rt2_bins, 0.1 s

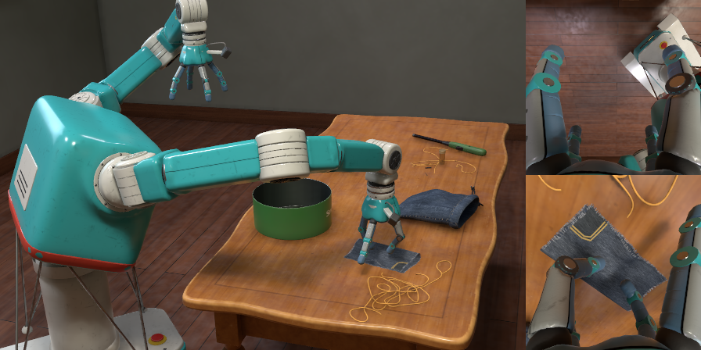R 618 -409 34, 1 0 -100, -50 87 -1, 30, tips 0 -22 123, 92 0 113, 0 21 123, -92 0 113. L 410 139 302, 0 0 -100, 0 -100 0, 126, tips 0 73 123, 73 0 123, 0 -73 123, -73 0 123. Camera -178 -1606 776, 37 85 -37, 91 -42 -5

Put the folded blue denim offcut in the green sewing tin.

0 128 128 124 128 128 128 195 128 128 128 128 128 128 128 128 128 128 128 128 128 128 128 128 128 128 0 128 128 128 128 128 128 128 128 128 128 128 128
